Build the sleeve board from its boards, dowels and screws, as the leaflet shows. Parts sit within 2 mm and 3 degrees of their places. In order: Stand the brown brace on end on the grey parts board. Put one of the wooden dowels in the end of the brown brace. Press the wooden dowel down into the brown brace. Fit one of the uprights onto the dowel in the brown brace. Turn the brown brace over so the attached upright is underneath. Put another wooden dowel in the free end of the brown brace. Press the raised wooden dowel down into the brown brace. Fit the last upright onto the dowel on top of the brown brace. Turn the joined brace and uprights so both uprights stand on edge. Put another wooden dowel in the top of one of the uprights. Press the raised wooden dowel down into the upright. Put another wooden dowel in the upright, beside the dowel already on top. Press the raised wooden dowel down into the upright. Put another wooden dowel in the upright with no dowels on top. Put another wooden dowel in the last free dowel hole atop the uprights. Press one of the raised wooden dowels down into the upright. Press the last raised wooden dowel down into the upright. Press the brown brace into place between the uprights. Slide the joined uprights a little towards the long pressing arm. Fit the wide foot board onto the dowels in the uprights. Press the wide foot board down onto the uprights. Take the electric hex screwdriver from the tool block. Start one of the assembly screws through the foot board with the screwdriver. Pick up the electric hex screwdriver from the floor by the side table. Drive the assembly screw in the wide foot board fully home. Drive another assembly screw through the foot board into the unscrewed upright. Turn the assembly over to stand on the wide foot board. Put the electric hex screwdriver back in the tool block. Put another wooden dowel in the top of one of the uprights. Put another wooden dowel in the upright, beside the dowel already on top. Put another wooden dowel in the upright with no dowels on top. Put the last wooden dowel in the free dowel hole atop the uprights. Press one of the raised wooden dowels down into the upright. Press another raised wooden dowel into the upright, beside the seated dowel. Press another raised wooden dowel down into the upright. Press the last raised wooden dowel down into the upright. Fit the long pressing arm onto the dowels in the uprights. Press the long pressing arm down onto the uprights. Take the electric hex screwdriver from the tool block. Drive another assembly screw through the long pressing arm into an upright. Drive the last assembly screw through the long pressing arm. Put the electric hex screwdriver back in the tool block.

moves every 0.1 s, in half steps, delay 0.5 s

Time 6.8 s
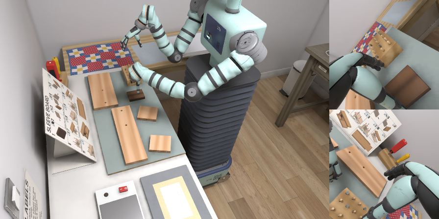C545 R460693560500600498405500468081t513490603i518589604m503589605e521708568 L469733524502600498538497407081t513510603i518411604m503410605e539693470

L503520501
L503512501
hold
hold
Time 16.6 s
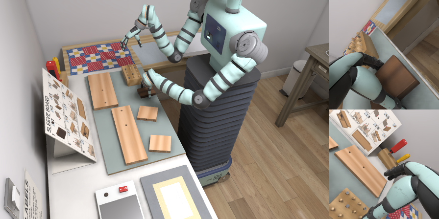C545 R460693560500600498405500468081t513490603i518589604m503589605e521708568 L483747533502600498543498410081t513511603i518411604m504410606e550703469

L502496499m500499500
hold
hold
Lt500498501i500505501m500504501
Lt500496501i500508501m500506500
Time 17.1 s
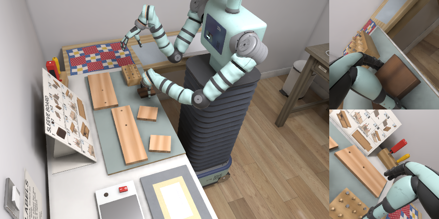C545 R460693560500600498405500468081t513490603i518589604m503589605e521708568 L483747533503600498544497410081t513510603i518411604m504410605e549703469

Lt500495501
Lt500495501i500505500m500505500
Li500505500m500506500
Lt500497500i500505500
Li500501500m500505500
Lt500502499i500499500m500505500
Lm500505500
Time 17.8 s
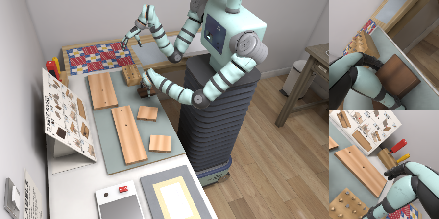C545 R460693560500600498405500468081t513490603i518589604m503589605e521708568 L483747533503600498544497410078t513507604i518419605m504416605e549703469

Lt500498500i500502500m500501500
Lt500492501i500505500m500501500
Lt500488502i500508501m500501500
Lt500488502i500507501m500504500
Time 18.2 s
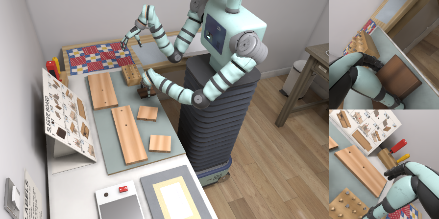C545 R460693560500600498405500468081t513490603i518589604m503589605e521708568 L483747533503600498544497410070t513504605i518422605m504421605e549703469

Lt500488501i500508500m500506500
Lt500489501
hold
hold
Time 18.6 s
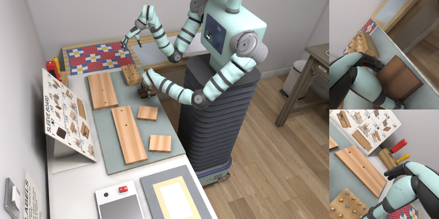C545 R460693560500600498405500468081t513490603i518589604m503589605e521708568 L483747533503600498544497410068t513503604i518423605m504423605e549703469

hold
hold
hold
hold
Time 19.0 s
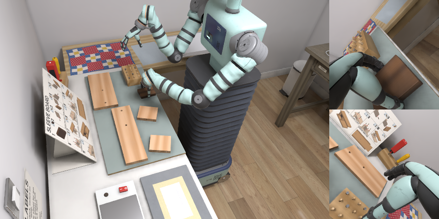C545 R460693560500600498405500468081t513490603i518589604m503589605e521708568 L483747533503600498544497410066t513502605i518424605m504424605e549703469

hold
hold
Lt500482501i499512500m500507499
Lt501474500i499517500m500510499
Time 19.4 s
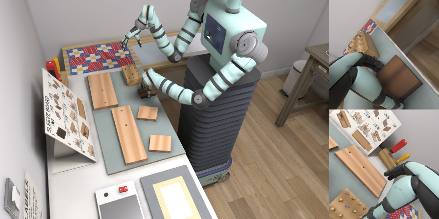C545 R460693560500600498405500468081t513490603i518589604m503589605e521708568 L483747533503600498544497410066t513502605i518424605m504424605e549703469

hold
Lt501473499m500510499
Li500517499
hold
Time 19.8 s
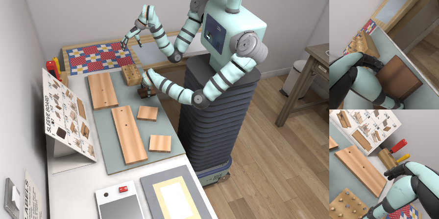C545 R460693560500600498405500468081t513490603i518589604m503589605e521708568 L483747533503600498544497410066t513502605i518424605m504424605e549703469

hold
hold
hold
hold
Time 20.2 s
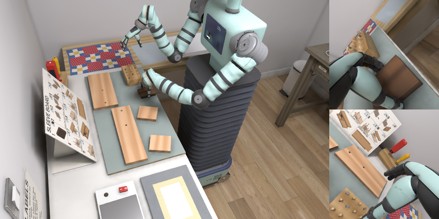C545 R460693560500600498405500468081t513490603i518589604m503589605e521708568 L483747533503600498544497410065t513502605i518425606m504424605e549703469

hold
hold
hold
hold
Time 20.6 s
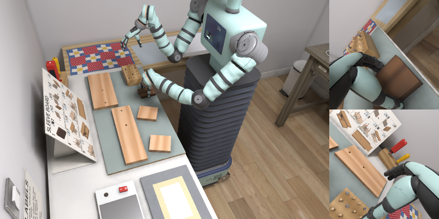C545 R460693560500600498405500468081t513490603i518589604m503589605e521708568 L483747533503600498544497410065t513502605i518425606m504424605e549703469

hold
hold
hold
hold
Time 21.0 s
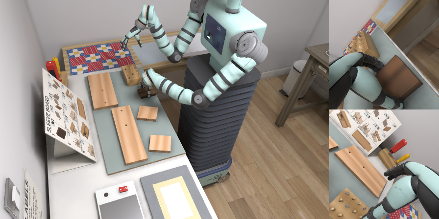C545 R460693560500600498405500468081t513490603i518589604m503589605e521708568 L483747533503600498544497410065t513502605i518425606m504424605e549703469

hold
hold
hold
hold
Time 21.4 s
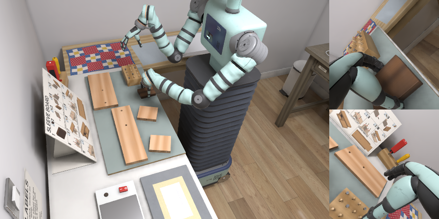C545 R460693560500600498405500468081t513490603i518589604m503589605e521708568 L483747533503600498544497410065t513502605i518425606m504424605e549703469

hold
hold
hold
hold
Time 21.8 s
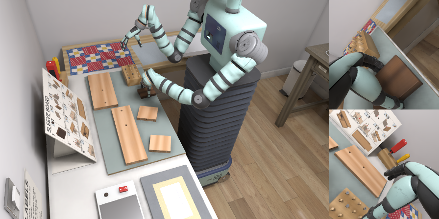C545 R460693560500600498405500468081t513490603i518589604m503589605e521708568 L483747533503600498544497410065t513502605i518425606m504424605e549703469

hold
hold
R503498501t500505501i500495501m500495500 L500490500
R504500500t500510501i500490501m500489500e497506515 L498480497
